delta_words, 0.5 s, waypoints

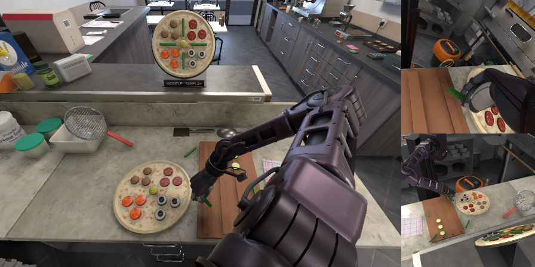R 7 560 262, 0 100 0, -83 0 -56, 5, tips 12 29 104, 21 45 105, 5 48 105, -9 35 47, -18 35 43. Base. Head -48 44. Camera 629, 0 70 71, 100 0 0

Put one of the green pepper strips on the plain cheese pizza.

R left 53 down 1 away 22 ccw 22 close 5t503513496i497492497m500495498r500500500l500500500 B500500500
